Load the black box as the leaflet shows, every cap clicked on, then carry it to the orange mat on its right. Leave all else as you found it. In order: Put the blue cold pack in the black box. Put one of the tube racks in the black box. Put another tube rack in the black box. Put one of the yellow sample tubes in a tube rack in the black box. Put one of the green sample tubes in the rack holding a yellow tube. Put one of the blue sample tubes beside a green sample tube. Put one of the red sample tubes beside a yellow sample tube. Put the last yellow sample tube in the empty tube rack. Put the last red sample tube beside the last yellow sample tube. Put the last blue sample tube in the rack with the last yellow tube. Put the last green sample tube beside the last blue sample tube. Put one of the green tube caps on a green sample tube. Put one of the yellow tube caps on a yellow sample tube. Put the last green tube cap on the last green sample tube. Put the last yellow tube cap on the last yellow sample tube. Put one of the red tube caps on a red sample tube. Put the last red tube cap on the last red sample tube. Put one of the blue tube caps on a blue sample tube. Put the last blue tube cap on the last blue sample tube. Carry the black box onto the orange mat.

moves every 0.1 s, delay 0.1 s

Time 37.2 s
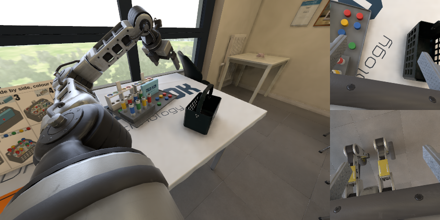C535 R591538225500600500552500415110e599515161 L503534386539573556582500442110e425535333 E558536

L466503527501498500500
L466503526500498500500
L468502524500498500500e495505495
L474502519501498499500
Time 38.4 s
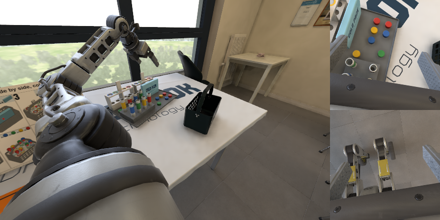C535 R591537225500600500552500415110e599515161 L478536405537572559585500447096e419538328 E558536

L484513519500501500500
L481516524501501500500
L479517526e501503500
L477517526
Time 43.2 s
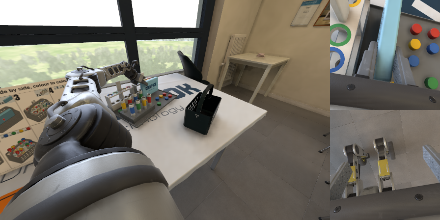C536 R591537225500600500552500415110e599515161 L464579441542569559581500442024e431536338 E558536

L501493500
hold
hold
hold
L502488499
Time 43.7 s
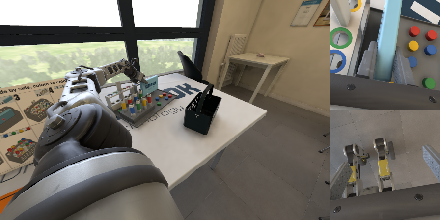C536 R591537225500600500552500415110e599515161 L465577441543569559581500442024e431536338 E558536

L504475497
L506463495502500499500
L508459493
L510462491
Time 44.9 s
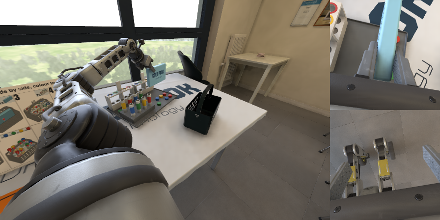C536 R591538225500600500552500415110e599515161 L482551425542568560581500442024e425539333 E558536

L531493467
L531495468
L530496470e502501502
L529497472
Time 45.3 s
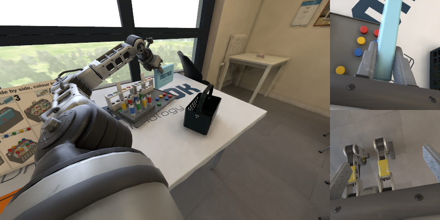C536 R591538225500600500552500415110e599515161 L495549411542568560581500442024e423540332 E558536

L528498473
L529498472500500499500
L529499471
L529499472501499500500
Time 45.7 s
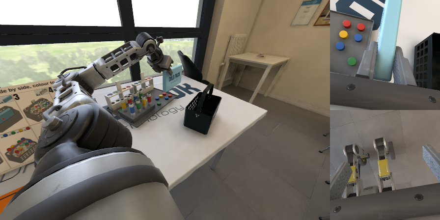C536 R591537225500600500552500415110e599515161 L507547399542568559582500442024e425538334 E558536

L529499472
L530500473
L529500473500500499500
L529500473
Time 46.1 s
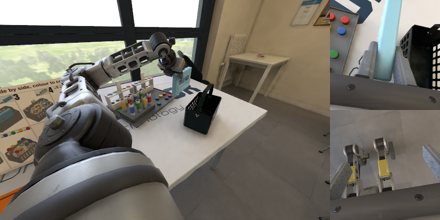C536 R591537225500600500552500415110e599515161 L519548387541568560582500443024e431534337 E558536

L528500473501500499500
L528501472
L528500473501499499500e525485510
L523499478
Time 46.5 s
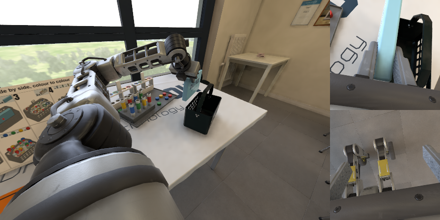C536 R591537225500600500552500415110e599515161 L532549375541568560583500444024e439531342 E558536

L516498485
L507500493
L502498498
hold
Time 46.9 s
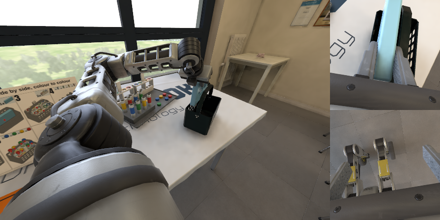C536 R591538225500600500552500415110e599516161 L539550368541568561583500444024e446528345 E558536

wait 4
L500498500
hold
L500498500
hold
hold
L500504500
L500511500500500499500
L499519500
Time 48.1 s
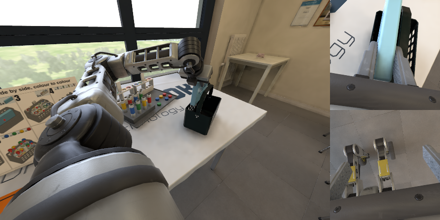C535 R591538225500600500552500415110e599516161 L539550368541568561583500444024e446528345 E558536

L500523500499501499500
L500526499499501498500
L501526499499501498500
L501525499499501498500
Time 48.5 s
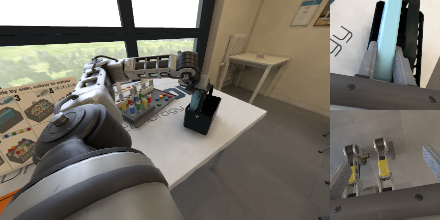C536 R591538225500600500552500415110e599516161 L539560369542569559582498444024e444530344 E558536

L500524499499501499500
L500520499
L500513500500500499500
L500506500
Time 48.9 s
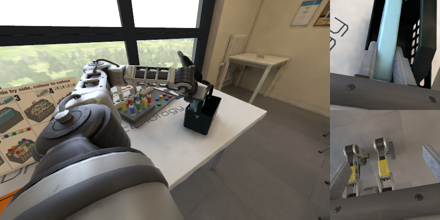C536 R591538225500600500552500415110e599515161 L539570368544569557582496443024e443532344 E558536

hold
hold
L500501499500501499500
L500503499499503499500
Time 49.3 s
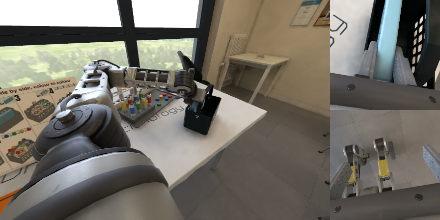C536 R591538225500600500552500415110e599516161 L539573368544569557582495443024e443532344 E558536

L500507500498504500500
L501509501497504500500
L502511500497504499500
L501510500497504499500
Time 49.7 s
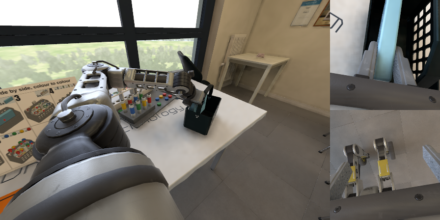C536 R591538225500600500552500415110e599516161 L540577368547572551578492438024e442533344 E558536

L501508500498503500500
L501505499499502500500
L501502499
hold
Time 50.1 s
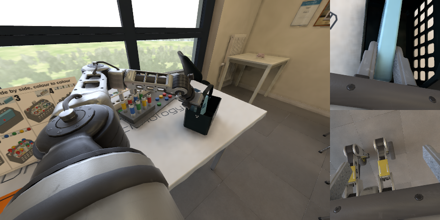C536 R591538225500600500552500415110e599515161 L540580368549574546576490435024e441533343 E558536

L500498500500500499500
L500498500
hold
L500499500500500500515
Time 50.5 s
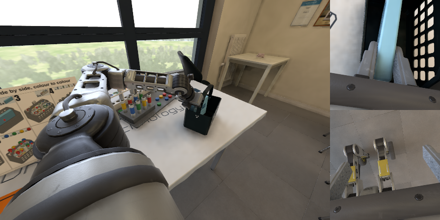C536 R591538225500600500552500415110e599516161 L540580368549574546576489435024e441533343 E558536

L500499500500500500505
hold
L499500499
L499501500
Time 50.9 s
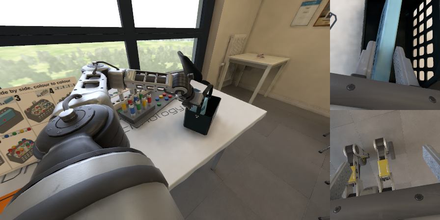C535 R591538225500600500552500415110e599516161 L541580368550574546575489435029e441533343 E558536

L500501500
hold
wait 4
L500501500
hold
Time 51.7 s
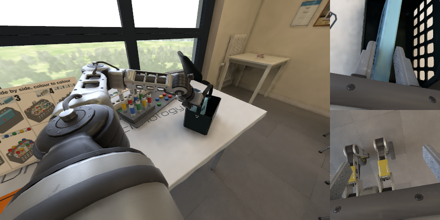C535 R591538225500600500552500415110e599516161 L540580368549574546576489435029e441533343 E558536

hold
hold
L499499499
L498498498
L497495497
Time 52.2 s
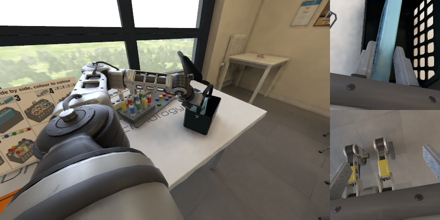C535 R591538225500600500552500415110e599516161 L540580368549574546576489435029e441533343 E558536

L495492495
L492488493
L488483490
L483474486
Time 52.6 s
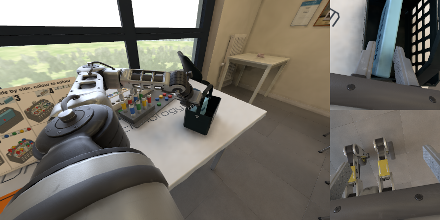C535 R591538225500600500552500415110e599516161 L537576366550574546576489435029e439533342 E558536

L479467483500500500527e481507489
L481473483501500500500
L485483485502498501500
L493492486504496501500
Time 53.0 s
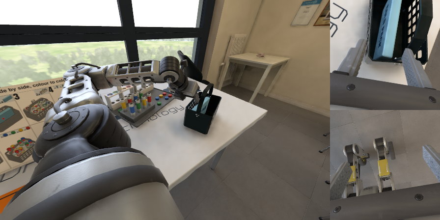C535 R591537225500600500552500415110e599515161 L529563359549573547576490435056e431534338 E558536

L499499486505495502500
L506505484506494502500
L510508483506494502500e528490515
L511508485505495501500
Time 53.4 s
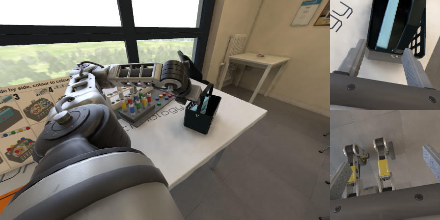C535 R591537225500600500552500415110e599515162 L530564352544570556581497441056e435533340 E558536

L509507490503497500500
L505505495502498501500
L502502498
L500500500500500500500
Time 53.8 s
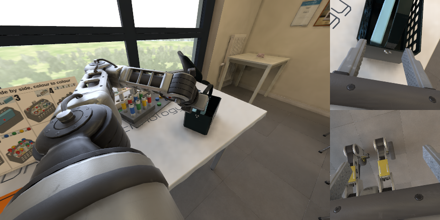C535 R591538225500600500552500415110e599515161 L533567349541568561583500445056e444531345 E558536

L500500500
hold
hold
L501503503
L503507506
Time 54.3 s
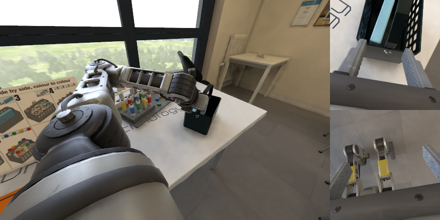C535 R591538225500600500552500415110e599515161 L533567349541568561583500445056e445532345 E558536

L504511510
L506514512
L507515514
L509516515
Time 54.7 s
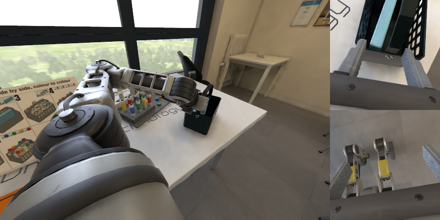C535 R591538225500600500552500415110e599515161 L535571352541568561583500445056e445532345 E558536

L509516515
L509517516
L509518516
L509517515
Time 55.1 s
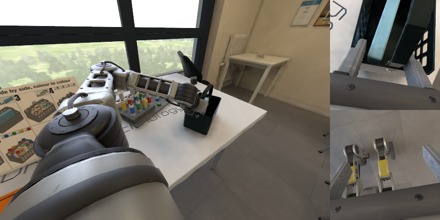C535 R591538225500600500552500415110e599515161 L538578359540568561583500445056e447533346 E558536

L508514512
L506510508
L503505504
hold
